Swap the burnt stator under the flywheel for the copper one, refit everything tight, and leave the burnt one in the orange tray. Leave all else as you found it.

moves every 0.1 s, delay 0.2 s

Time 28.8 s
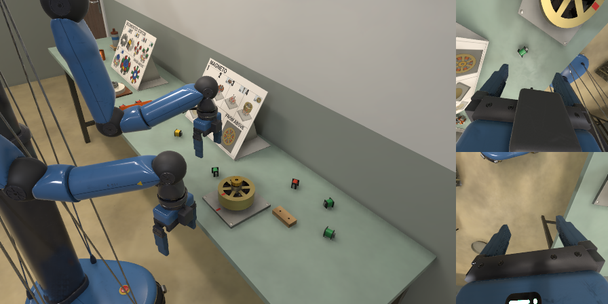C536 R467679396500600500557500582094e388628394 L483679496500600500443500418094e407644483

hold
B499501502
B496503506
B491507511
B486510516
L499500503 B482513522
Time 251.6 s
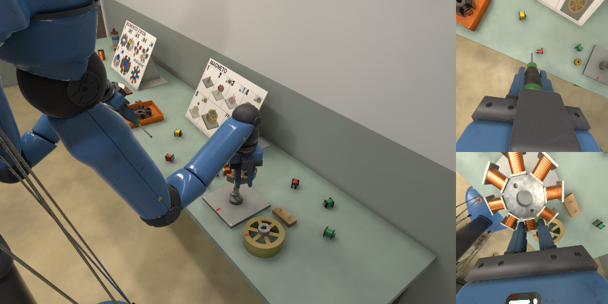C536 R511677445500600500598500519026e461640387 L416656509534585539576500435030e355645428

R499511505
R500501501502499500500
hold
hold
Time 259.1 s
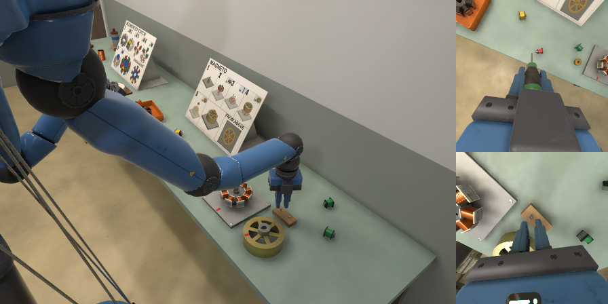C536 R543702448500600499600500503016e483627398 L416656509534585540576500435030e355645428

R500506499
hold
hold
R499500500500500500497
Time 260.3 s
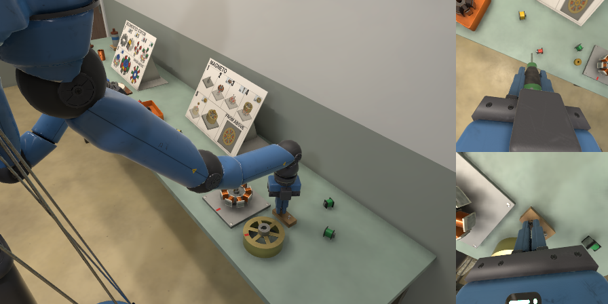C536 R543707448500600499600500503008e484626399 L416656509534585540576500435030e355645428

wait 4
R501501500
hold
hold
hold
R500493500
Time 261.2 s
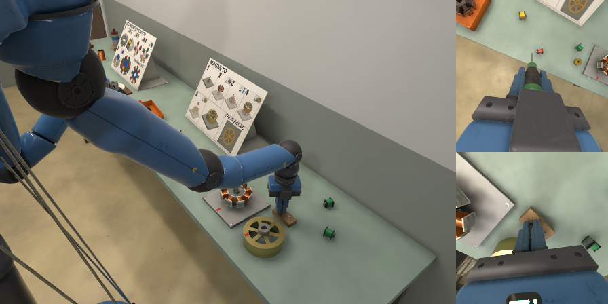C536 R543707448500600499600500503008e484625399 L415656509534585540576500435030e355645428

R500484500
R500471501
R497463502
R487467506500497500500
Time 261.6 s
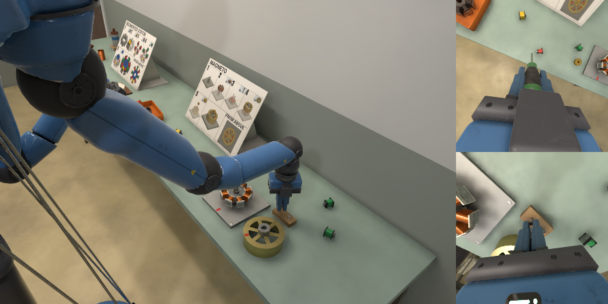C536 R543702448500600499600500503008e483626398 L416656509534585539576500435030e355645428

R476477510500494501500
R463484514500492501500
R453489516500490500500
R450492514500489500500
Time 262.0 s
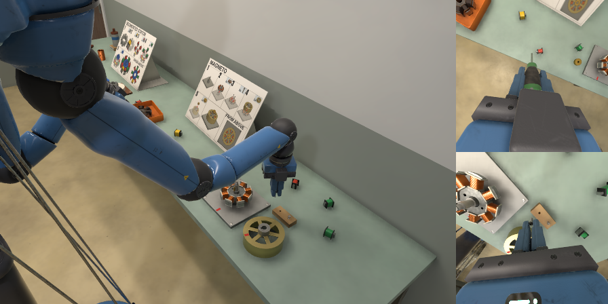C536 R536689451500600500600500509008e478630397 L416656509534585540576500435030e356645428

R453493511500490501500
R464500506500492501500
R477509502500495500500
R490515501
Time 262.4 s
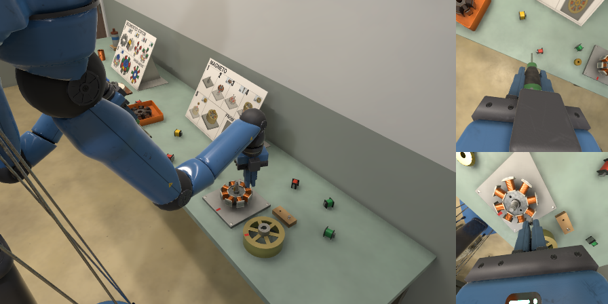C536 R515686457500600500597500524008e467635395 L415656509534585540576500435030e356645428

R497516501
R500510500500500501500
hold
hold
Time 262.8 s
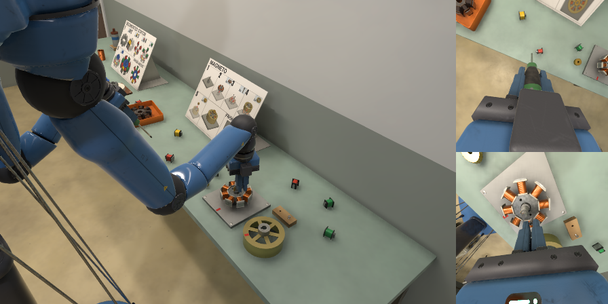C536 R511692457500600500596500527008e463637393 L416656509534585540576500435030e355645428

hold
hold
hold
hold
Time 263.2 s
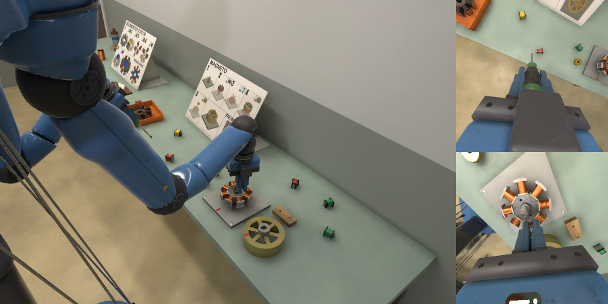C536 R511692457500600500596500527008e463637393 L416656509534585540576500435030e356645428

R500501501
R499503501
R499503501
R499503502
R499503502
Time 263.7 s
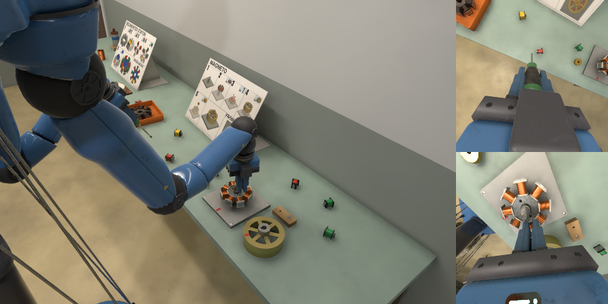C536 R511693457500600500596500527008e463637393 L416656509534585540576500435030e355645428

R499503501
R499503500
R499504499
R500504499
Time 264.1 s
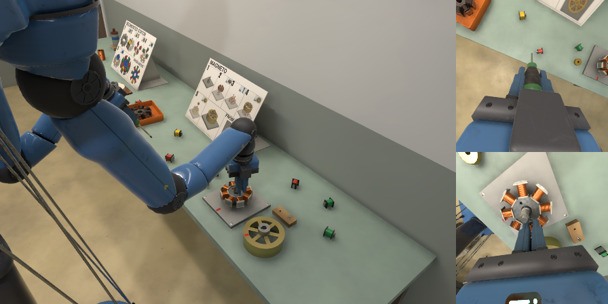C536 R511695458500600500596500527008e463637394 L416656509534585540576500435030e355645428

R500504500
R500504500
R500505499
R501505499
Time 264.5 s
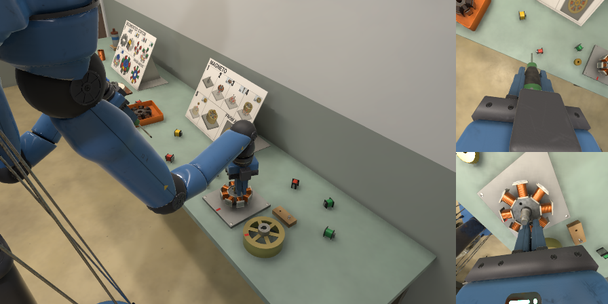C536 R511697458500600500596500527008e463637394 L416656509534585540576500435030e355645428

R501505500
hold
hold
hold
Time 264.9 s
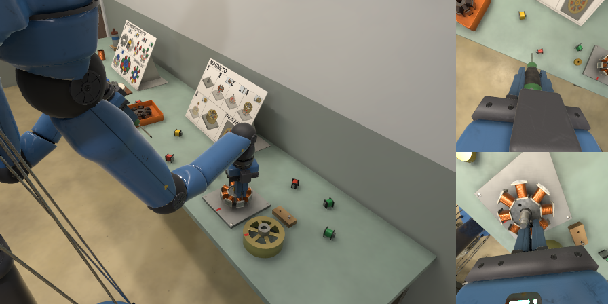C536 R511699458500600500596500527008e463637394 L416656509534585540576500435030e355645428

R500500500500500500508
hold
hold
hold
hold
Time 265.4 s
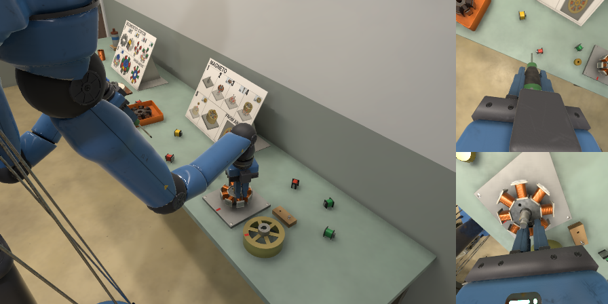C536 R511699458500600500596500527016e463637394 L416656509534585540576500435030e355645428

hold
hold
hold
R500499499
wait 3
R499490500
R499480500500499500500
R502474500500496500500
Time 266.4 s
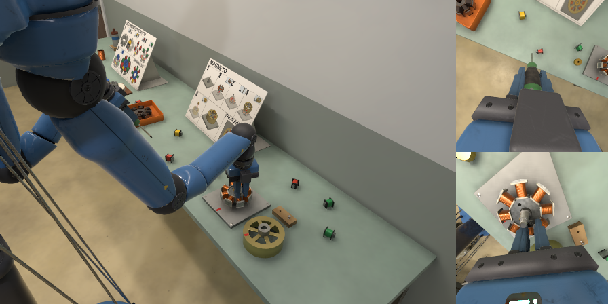C536 R511699458500600500596500527016e463637393 L416656509534585540576500435030e355645428

R505473499500490500500
R513483498500476500500
R520496497500462500500
R524502496500454500500
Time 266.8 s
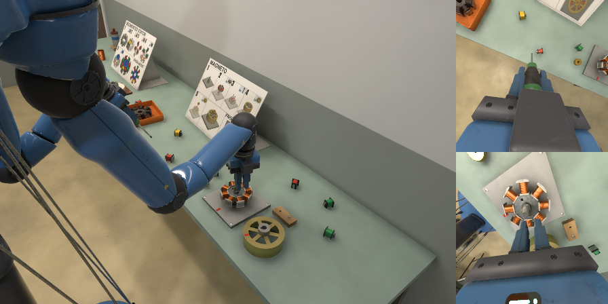C536 R512688457500600500594500534016e464637394 L416656509534585540576500435030e355645428

R526503494500450500500
R526503493500447500500
R525502492500447500500
R526501491500448500500
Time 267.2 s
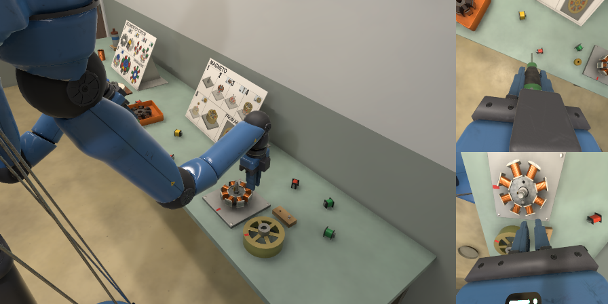C536 R523688456500600500544500590016e471633396 L416656509534585540576500435030e355645428

R526501491500448500500
R525502490500447500500
R525502488500447499500
R525501487500447499500
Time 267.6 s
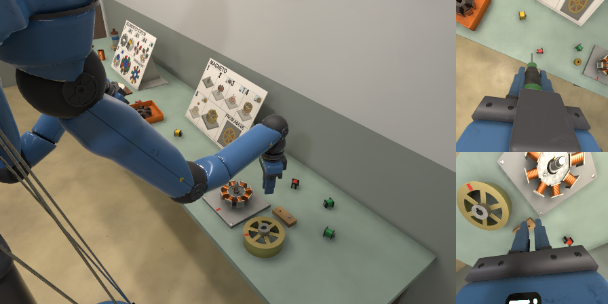C536 R533689452499600500476500597016e476631397 L416656509534585540576500435030e355645428

R524502487500449500500
R521511487500454500500
R518519489500461500500
R511522493500475500500
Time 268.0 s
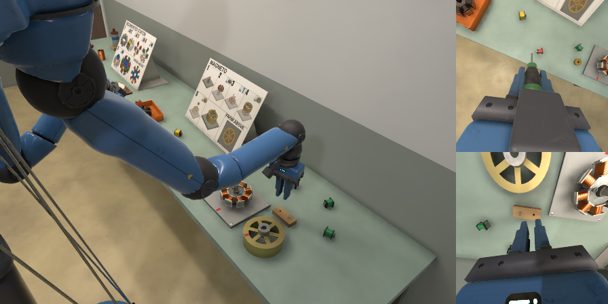C536 R544690447499600500414500550016e482628397 L416656509534585540576500435030e355645428

R505520497500489499500
R501512499
R500503500
hold
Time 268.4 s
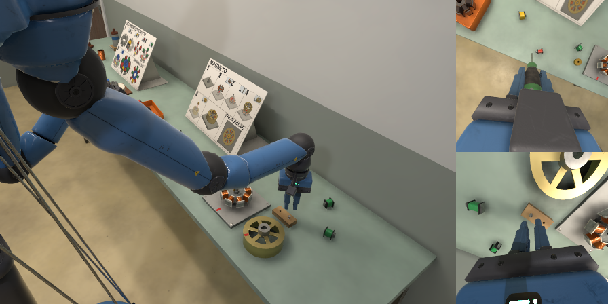C536 R549699444499600500401499513016e486625397 L416656509534585540576500435030e355645428

R499500500500500500500
hold
hold
hold
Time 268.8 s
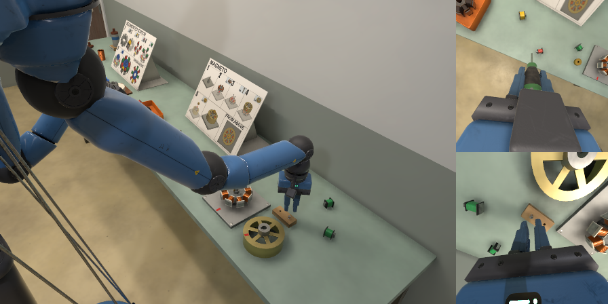C536 R549700444500600500401500512016e486625397 L416656509534585540576500435030e355645428

hold
R500508499
R501516499
R501516500
R500511500
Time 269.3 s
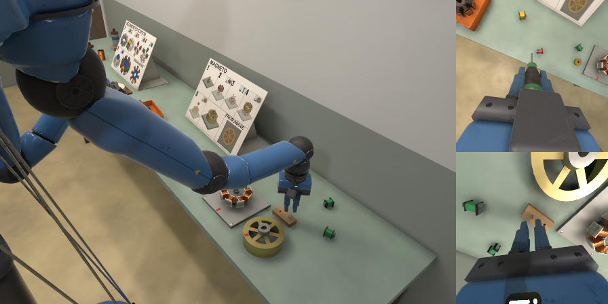C536 R549702444500600500401500512016e487625397 L416656509534585540576500435030e356645428

R499506500
hold
hold
R500499500500500500497
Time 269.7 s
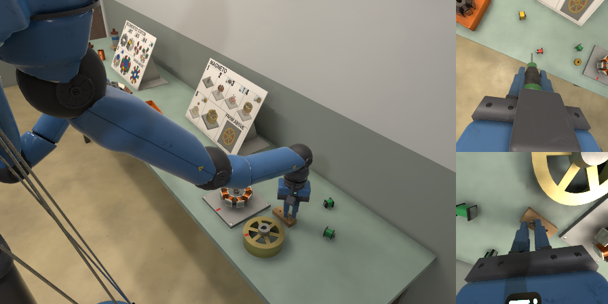C536 R549707444500600500401500512016e489623398 L416656509534585540576500435030e355645428

hold
R500500500
R500500499500500500497
hold
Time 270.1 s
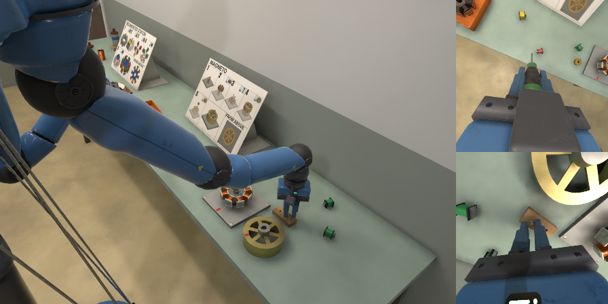C536 R549707444500600500401500512013e489623399 L416656509534585540576500435030e355645428

R500500500500500500497
hold
hold
hold
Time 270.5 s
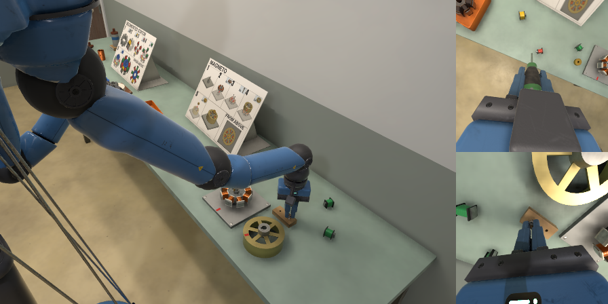C536 R549707443500600500401500512008e489623399 L416656509534585540576500435030e355645428

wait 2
R499490500
R499479500
R500464500
R499453501
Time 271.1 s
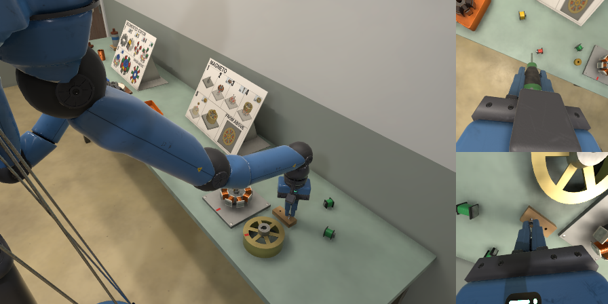C536 R549704444500600500401500512008e488623398 L416656509534585539576500435030e355645428

R493451506500498500500
R483457514500495500500
R470470525500492501500
R458485533499489501500
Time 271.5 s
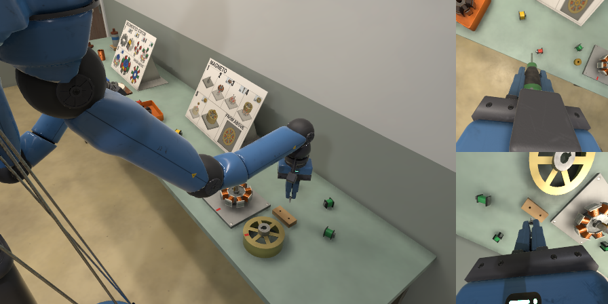C536 R546683447500600500400500509008e483627397 L416656509534585540576500435030e356645428

R450493535499487500500
R448496533500487500500
R447496528500487501500
R447496524500487501500
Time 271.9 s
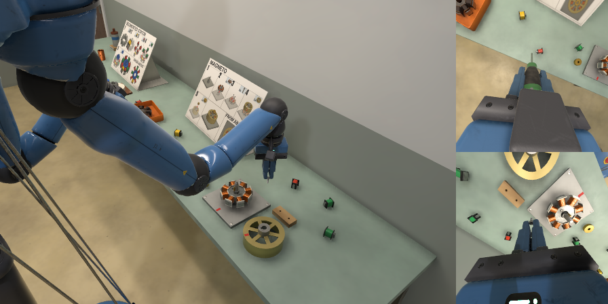C536 R528678459501600499400500493008e476629400 L416656509534585540576500435030e355645428

R454499519500489501500
R464505514500492500500
R479521508500496500500
R492534503
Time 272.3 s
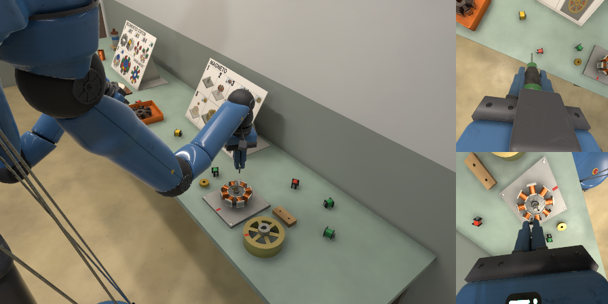C536 R507677469500600499403500475008e466632402 L415656509534585540576500435030e356645428

R499533500501499501500
R501524499
R500512499
R499503500
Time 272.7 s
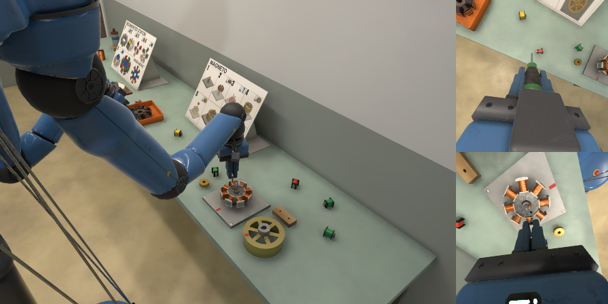C536 R503690470500600499404500473008e463633402 L416656509534585539576500435030e355645428

hold
hold
hold
hold
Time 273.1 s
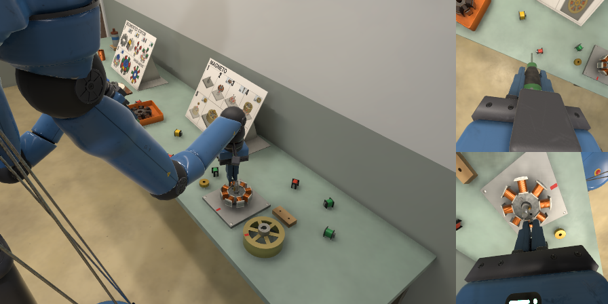C536 R503692470500600500404500472008e463633401 L416656509534585540576500435030e356645428

R501501499
R501502498
R500503498
R500503498
R500503498
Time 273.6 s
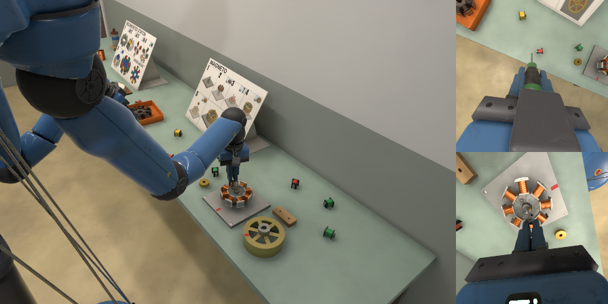C536 R503693470500600500404500473008e463634401 L416656509534585540576500435030e355645428

R500503498
R500504499
R500504500
R500503501
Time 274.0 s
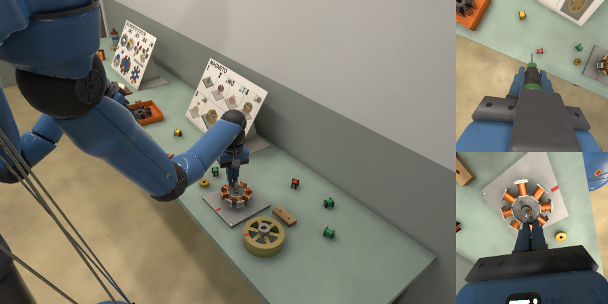C536 R503694469500600500404500472008e463634401 L416656509534585540576500435030e355645428

R500503501
R500504500
R500504499
R499505499
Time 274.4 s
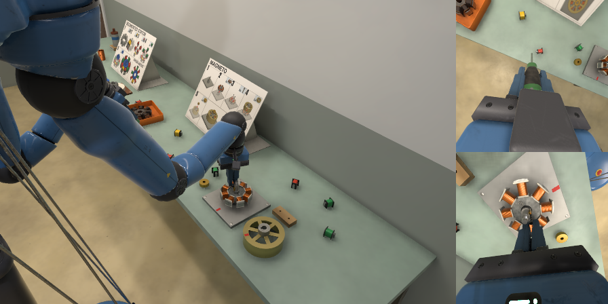C536 R503696469500600500404500473008e463634401 L416656509534585540576500435030e355645428

R499505499
R499503500
R500501500
hold
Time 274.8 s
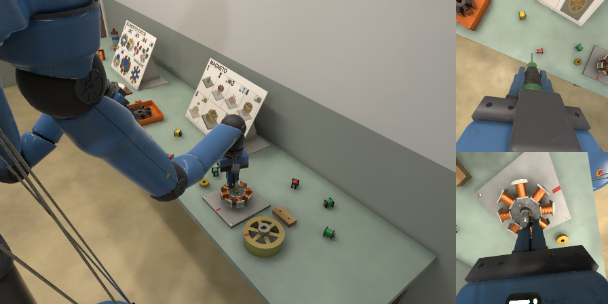C536 R503698469500600500404500472008e463634401 L416656509534585540576500435030e355645428

hold
R500500500500500500508
hold
R499500499
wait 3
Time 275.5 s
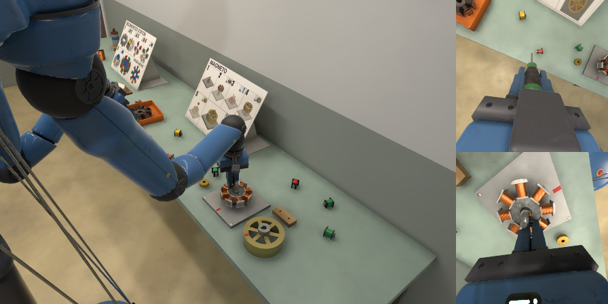C536 R503699469500600500404500472008e463634401 L416656509534585540576500435030e355645428

hold
hold
hold
hold
R500490500 L506501498498498499500
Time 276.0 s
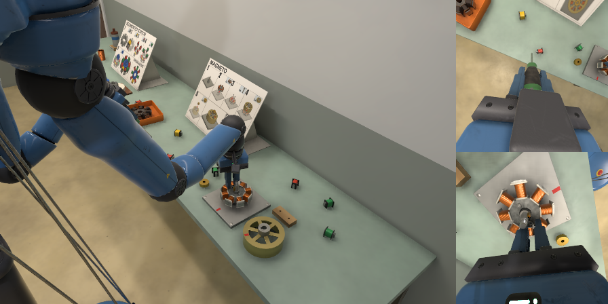C536 R503699469500600500404500472016e463634400 L416656509534585540576500435030e355645428

R500478500 L514503496496496498500
R501467499 L525505493493494496500
R503462497500498500500 L535507488490492494500
R512471487500491500500 L542507484488489494500
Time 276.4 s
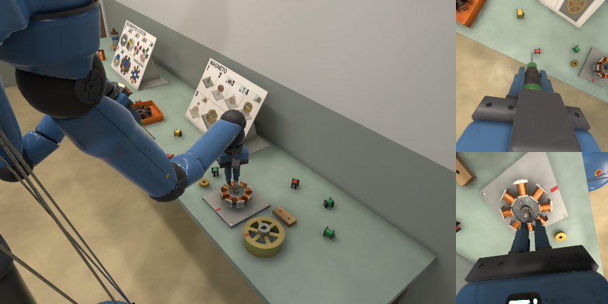C536 R503692469500600500404500472016e463634400 L420657508535586537578495438030e356645430

R522486475499483500539 L544508480486488494500
R530496462499475500500 L546508476486488495500
R535500453500469501500 L549507472486486497500
R535501449500466501500 L558506468483481499500
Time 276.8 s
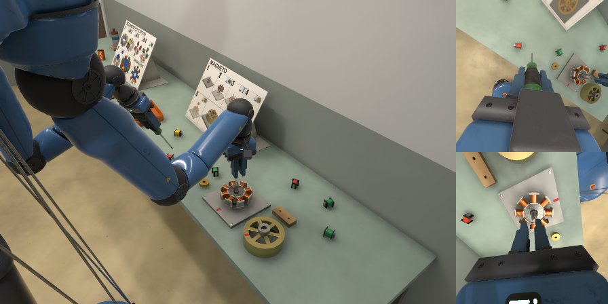C536 R510682462500600500411500455016e464635398 L438661500537589527586478455030e362645437

R531500448500466500500 L567505465480475501500
R527500447500466499500 L572501466480470503500
R523501446499466499500 L571497469482468506500
R518504447499467500500 L562491474485470507500
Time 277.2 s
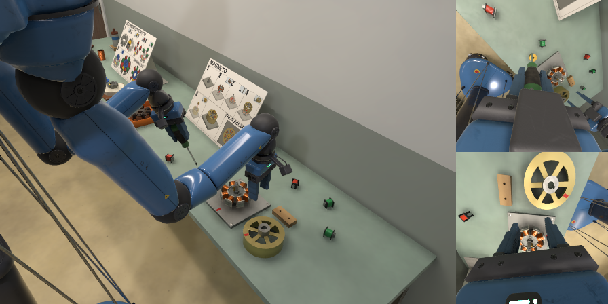C536 R524682439499600500444500417055e467638388 L465664486530594514595471492030e379642445

R514507451499469500500 L551485479488472508500
R508512464500477500500 L542479481491473509500
R504516479500486500500 L537475482494474509500
R501511490 L530477483496477508500
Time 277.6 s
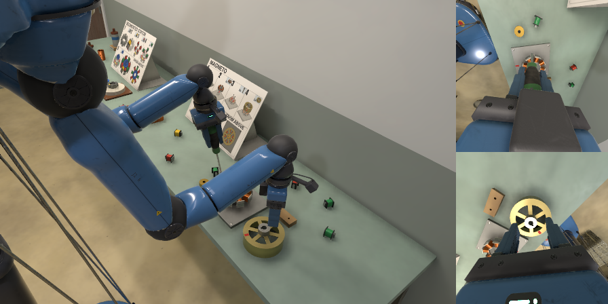C536 R532684417500600500488500401055e465640378 L491659476514599503591486540030e408629450

R500503497499498499500 L522482485497482507500
L512498490499489504500
L505513495500495502500
L501519498
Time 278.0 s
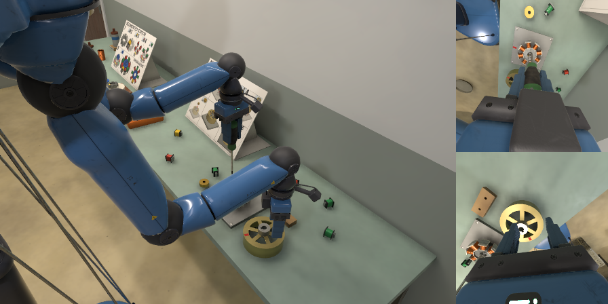C536 R533688413500600499497499400055e464641376 L503651469501600500574499567030e426613450

L499515500
L499509500
R500500500
L500499500500499500500
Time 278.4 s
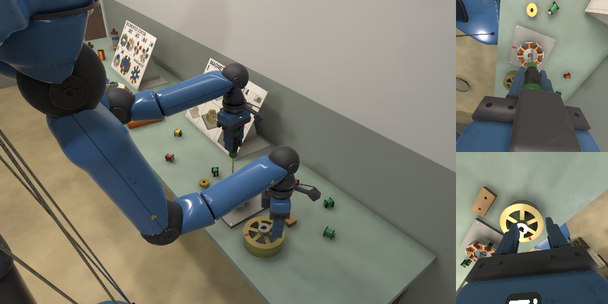C536 R533688413500600499497499400055e464641376 L504659468500600500573500569030e427612450

hold
hold
L500501500500493500500
L499503500500484500500
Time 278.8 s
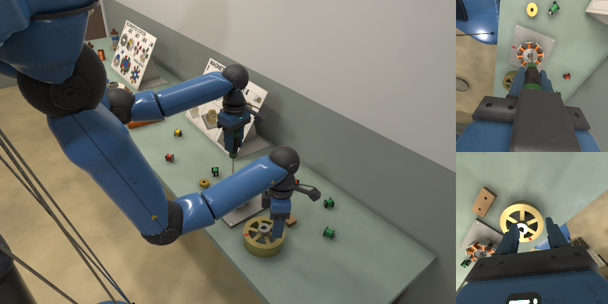C536 R533688413500600499497499400055e464641376 L504659468500600500572500569030e427613450

L499506499500473500500
L499509499500465500500
L499510499500470500500
L499510499500480499500
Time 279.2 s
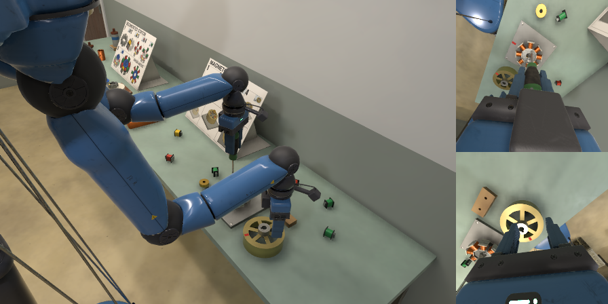C536 R533688413500600499497499400055e464641376 L504661468500600500547500588030e427613450

L500508499500490499500
L500505500
hold
L499503500
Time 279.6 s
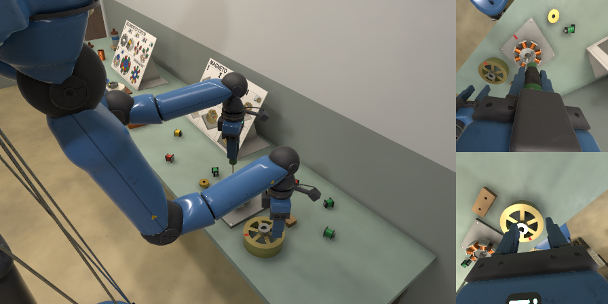C536 R533688413500600499497499400055e464641376 L504665468500600500523500597030e426614449

hold
hold
L500503500500523501500
L500503501500545500500
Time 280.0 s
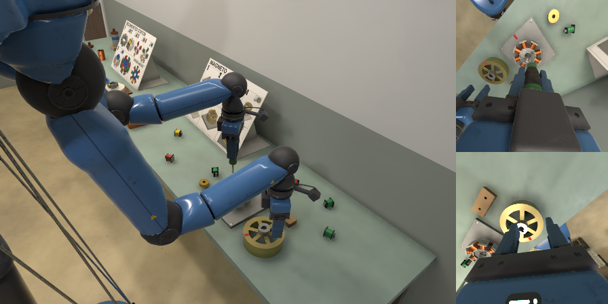C536 R533688413500600499497499400055e464641376 L504665468501600500523500597030e426614449

L500503501500551500500
L500503500500552500500
L500503500500553500500
L500503500500553500500
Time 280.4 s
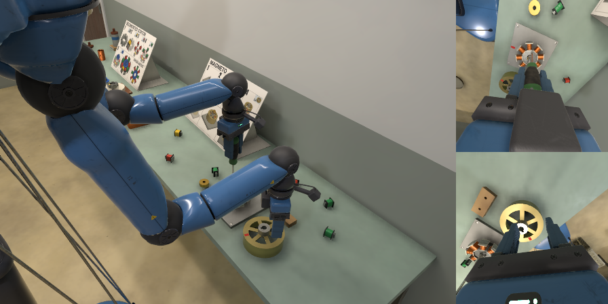C536 R533688413500600499497499400055e464641376 L504665468500600500575500566030e426614450

L500503500500553500500
L500502500500553500500
L500502500500553500500
L500503499500553500500
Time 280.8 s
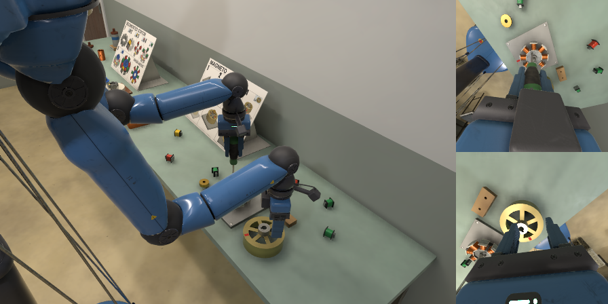C536 R533688413500600499497499400055e464641376 L504665468500600500600500492030e426613450

L500503499501553500500
L500503499501553500500
L500503500500552500500
L500503500500552500500
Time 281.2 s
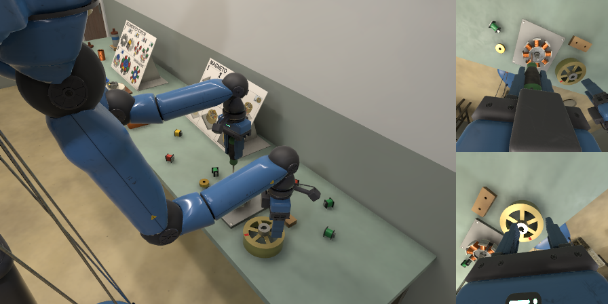C536 R533688413500600499497499400055e464641376 L504665468500600500564500423030e427613449

L499503500500553500500
L499503499500553500500
L499503499500553500500
L499503499500553500500
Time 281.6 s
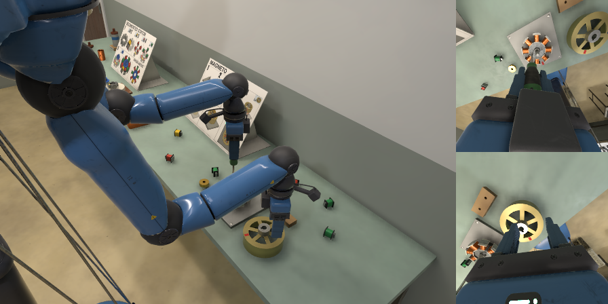C536 R533688413500600499497499400055e464641376 L504665467500600500491500400030e427613449

L499503500500553500500
L499503500500553500500
L499503500500553500500
L499503500500553500500
